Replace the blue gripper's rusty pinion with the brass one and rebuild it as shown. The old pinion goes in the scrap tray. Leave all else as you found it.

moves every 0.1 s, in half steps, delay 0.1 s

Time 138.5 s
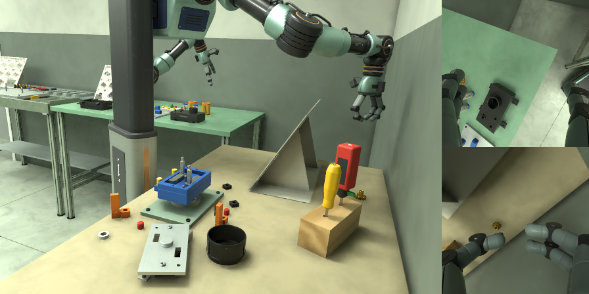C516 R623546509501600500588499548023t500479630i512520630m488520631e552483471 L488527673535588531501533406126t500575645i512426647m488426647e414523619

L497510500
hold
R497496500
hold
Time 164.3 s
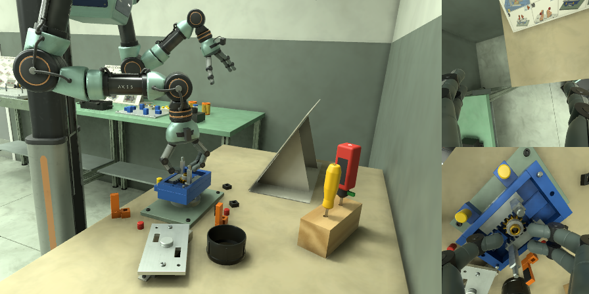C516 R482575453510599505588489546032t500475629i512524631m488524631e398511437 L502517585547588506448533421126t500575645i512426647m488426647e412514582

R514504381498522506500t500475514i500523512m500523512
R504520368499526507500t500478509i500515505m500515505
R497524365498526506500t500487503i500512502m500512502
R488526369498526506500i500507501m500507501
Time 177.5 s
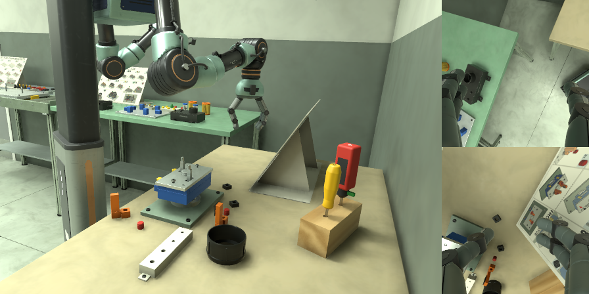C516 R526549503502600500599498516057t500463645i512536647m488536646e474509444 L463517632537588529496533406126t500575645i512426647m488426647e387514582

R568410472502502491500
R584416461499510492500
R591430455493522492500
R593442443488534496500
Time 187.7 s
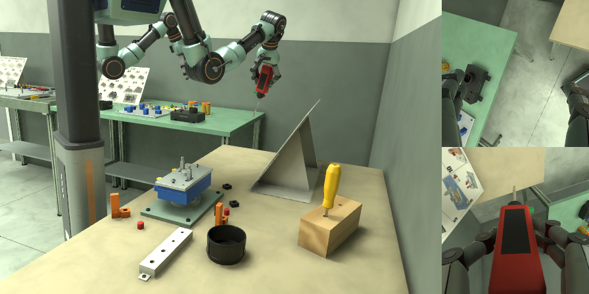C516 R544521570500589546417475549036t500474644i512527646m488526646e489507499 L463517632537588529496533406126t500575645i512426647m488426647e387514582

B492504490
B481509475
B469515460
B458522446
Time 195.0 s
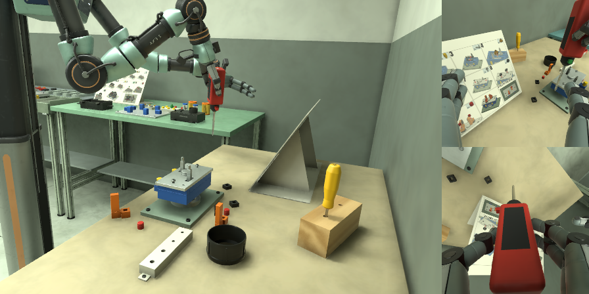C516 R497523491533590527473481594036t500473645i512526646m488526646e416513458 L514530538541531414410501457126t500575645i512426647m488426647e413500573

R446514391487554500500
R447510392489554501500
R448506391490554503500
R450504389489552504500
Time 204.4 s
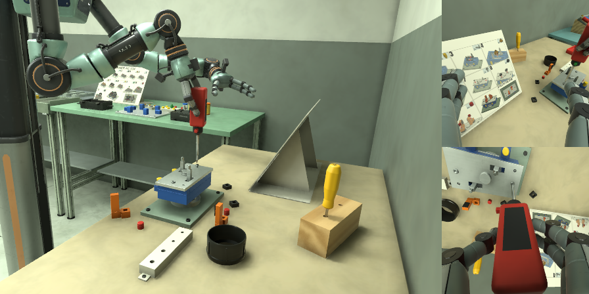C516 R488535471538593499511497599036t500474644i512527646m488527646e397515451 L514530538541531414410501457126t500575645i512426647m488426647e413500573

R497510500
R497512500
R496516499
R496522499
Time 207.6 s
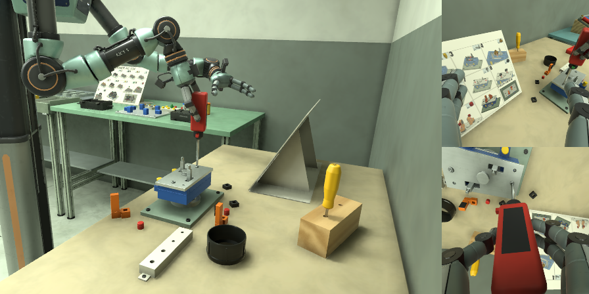C516 R488539471539592500509497600036t500474644i512526645m488527646e395515450 L514530538541531414410501457126t500575645i512426647m488426647e413499573

hold
R496506499
R494498498502504504500
R496496499500492503500
R496494499502480501500
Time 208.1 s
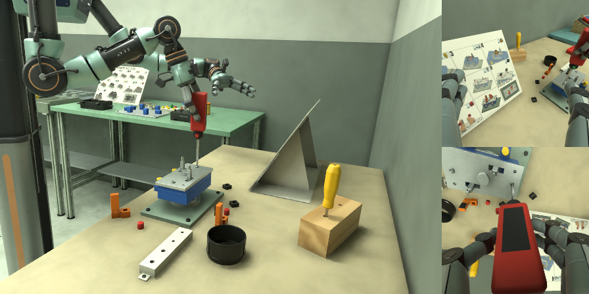C516 R488538471538593500508497600036t500474644i512526646m488527646e396515449 L514530539541531414410501457126t500575645i512426647m488426647e413499573

R494484498
R496476499501496498500
R499480502
R499488502
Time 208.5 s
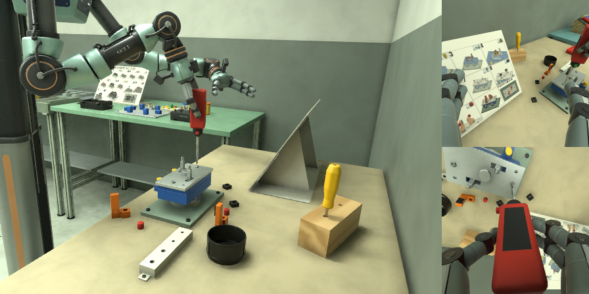C516 R488536471538593504499496600036t500474644i512527646m488527646e397515444 L514530538541531414410501457126t500575645i512426647m488426647e413500573

hold
hold
hold
hold
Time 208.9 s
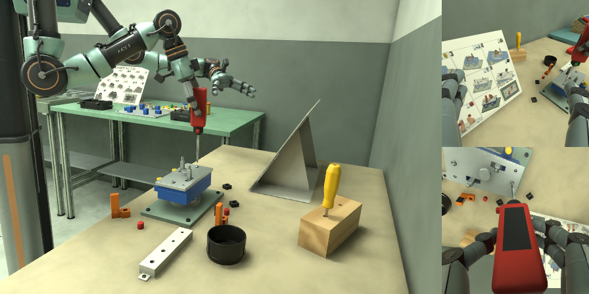C516 R488535471538593504499496600036t500474644i512527646m488527646e398515444 L514530538541531414410501457126t500575645i512426647m488426647e413500573

hold
R526486505498526503500 L488522516499488494500
R557478512494552508500 L479546530501476488500
R577480525494566511500 L478550531503476490500
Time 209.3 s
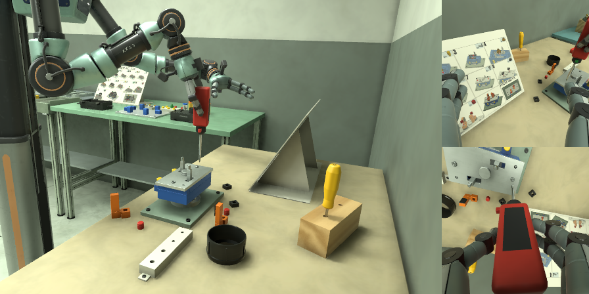C516 R492534471536593498512497599036t500474644i512527646m488527646e400515448 L513533540547530417412503452126t500575645i512426647m488426647e411501573

R584488535494574511500 L486534524503484492500
R587492545496578512500 L491518511501492496500
R582494551499576512500
R567494560500574510500
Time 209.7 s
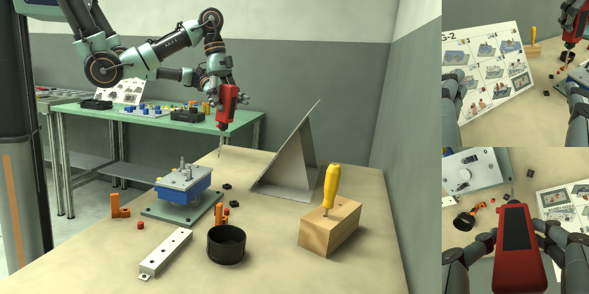C516 R509533478521596479561504579036t500474644i512527646m488527646e423510469 L511540545556529423418508444126t500575645i512426647m488426647e402506572

R552494566501570511500
R535492576504568511500
R523488584505572509500
R505488591507574508500
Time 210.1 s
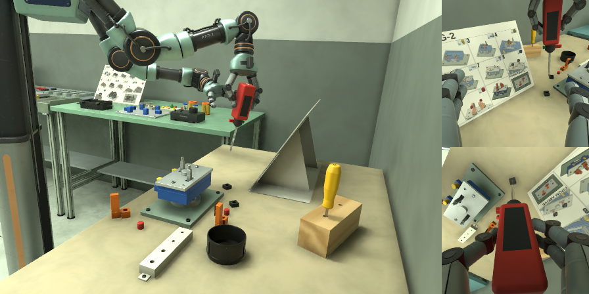C516 R520532493499597475592511538036t500474644i512527646m488527646e445494481 L511540544556529423418508443126t500575645i512426647m488426647e402507572

R491488592509576507500
R481490589509576507500
R472494577511570506500
R472498562510560503500
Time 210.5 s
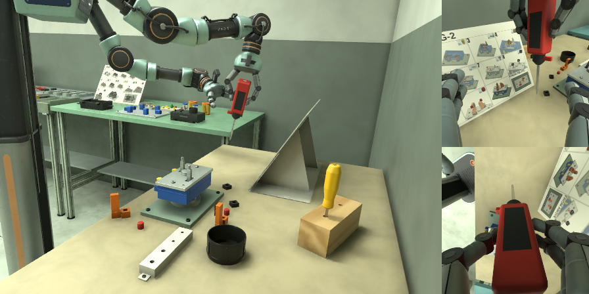C516 R518531513481597485597516485036t500474644i512527646m488527646e455479488 L511540544556529423418508443126t500575645i512426647m488426647e401507572

R474504543509544502500
R481506524504526501500
R491502508502510501500
hold
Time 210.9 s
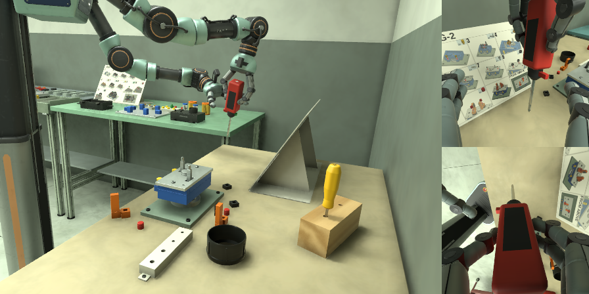C516 R514532522477597495589519459036t500474644i512527646m488527646e455478490 L511540544556529423418508444126t500575645i512426647m488426647e401507572

hold
R498496496501500498500
hold
hold
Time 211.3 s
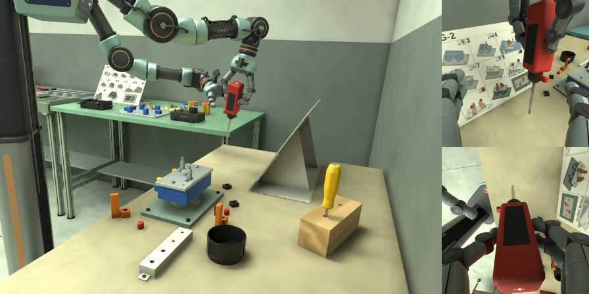C516 R514532522477597496589519459036t500474644i512527646m488527646e455478490 L511540544556529423418508444126t500575645i512426647m488426647e402507572

L511504493
R496496499 L524512489
L528512487
L523508487502498501500
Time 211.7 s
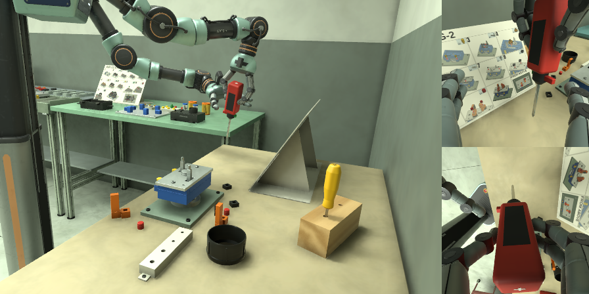C516 R514532522477597496589519459036t500474644i512527646m488527646e455478489 L515542543556529422418508444126t500575645i512426647m488426647e405505572

L519504489
L515502491
L512500491
L511498493
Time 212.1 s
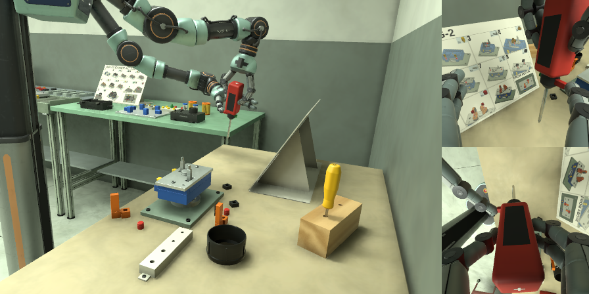C516 R514532521478597496589519459036t500474644i512527646m488527646e455478489 L519543541556530423418508443126t500577645i512426647m488426647e411501572

L492496501
L469490511t500497501
L456488517
L460486515
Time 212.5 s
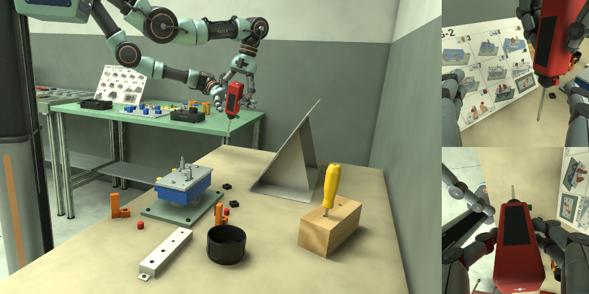C516 R514533522477597496589519459036t500474644i512527646m488527646e455478490 L517543542557530423418508443126t500575645i512426647m488426647e409502572

L475492509
Lt500501500
L498498499
hold
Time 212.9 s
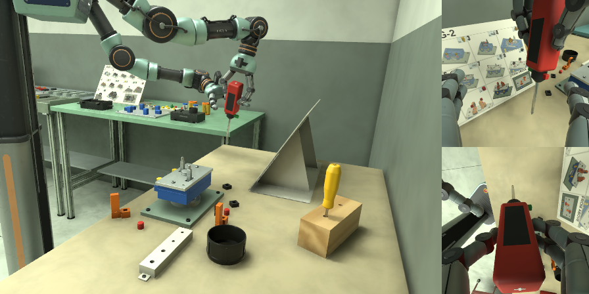C516 R514532522477597496589519459036t500474644i512527646m488527646e455478489 L513542544557530423418508443126t500575645i512426647m488426647e403506572

R497496495501500498500 L494496501
R492500481505500491500 L482490514
R488506463508502483500 L469484527503498500500
R484508452512502479500 L461482533504498501500
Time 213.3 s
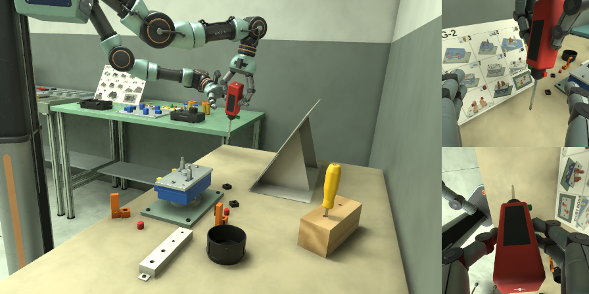C516 R514533519481598498590516459036t500474644i512527646m488527646e453482489 L511541546557530423418508443126t500576645i512426647m488426647e402506572

R483514438509504479500 L455478541512492504500
R481522424502506484500 L449474549521482509500
R482528412498510486500 L442470554527476514500
R480530396497514488500 L435466561532472518500
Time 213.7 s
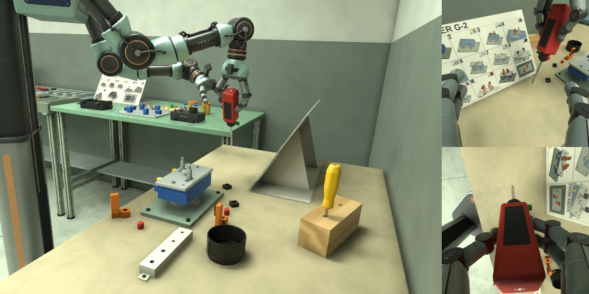C516 R511539503497600503589504455036t500474644i512527646m488527646e439500477 L500536558563544436425512435126t500576645i512426647m488426647e386512574

R476528382494516488500 L428462568536470518500
R472522377492516491500 L424462570537468521500
R472516377491516493500 L423462572537468524500
R474506375488518496500 L424464575536468526500
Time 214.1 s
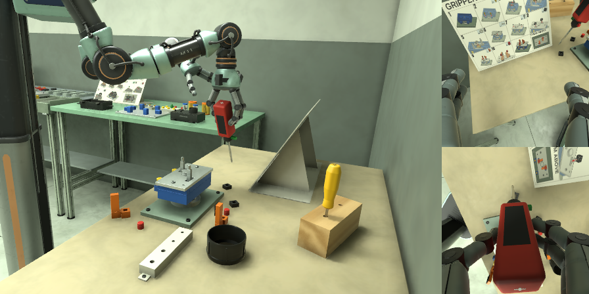C516 R506544480503600499584497446036t500474644i512527646m488527646e431507463 L486529571566565461437519425126t500576645i512426647m488426647e375515574

R473500372487518497500 L425464576536466528500
R472492377486516499500 L426466574535466530500
R471486375486516502500 L428464573532468530500
R472480377486518505500 L433466567526474525500
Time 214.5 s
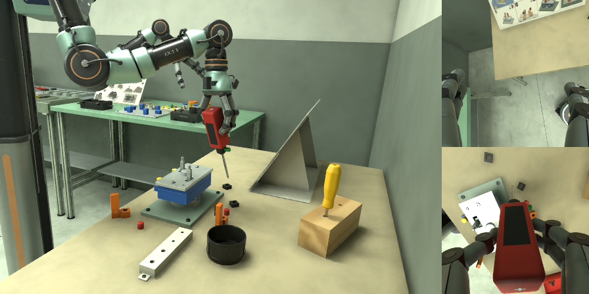C516 R501544453505599489577489437036t500474644i512527646m488527646e425509440 L470522588556583496452528417126t500576645i512426647m488426647e371515574

R473474379486518505500 L440472560520480520500
R471466378487518507500 L452480551513488513500
R472460384490518510500 L467488535
R472456387493518512500 L481494518
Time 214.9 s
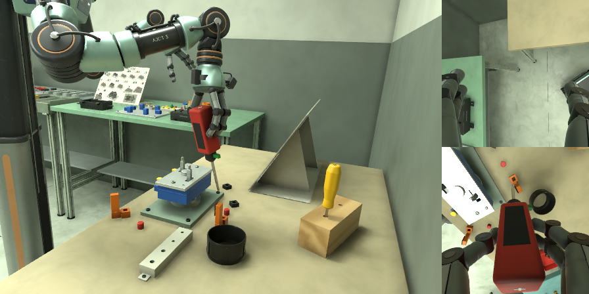C516 R495539427498598480568486428036t500474644i512527646m488527646e423500414 L459517600546588513459534415126t500576645i512426647m488426647e370514581

R472454389493518515500
R476456397498514516500
R481464414502510517500
R484476439505506519500
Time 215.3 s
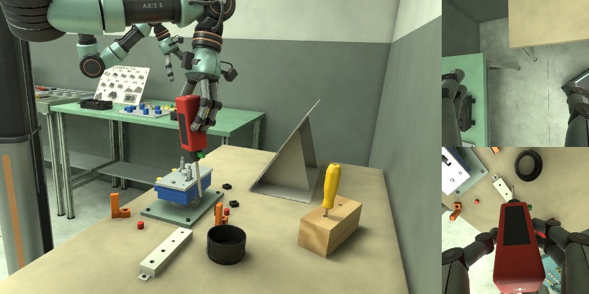C516 R490530404485596478561491421036t500474644i512527646m488527646e423480393 L458517601546588513459533415126t500576645i512426647m488426647e368513587

R488486460510504520500
R492492484507502513500
R495494496
R496496502
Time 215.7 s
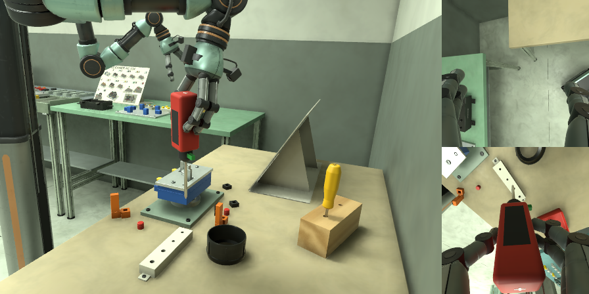C516 R488529397473595484559503419036t500474644i512527646m488527646e425475390 L458517601545588513459533415126t500576645i512426647m488426647e368513587

hold
hold
hold
Rt500529487m500477493 L496500505
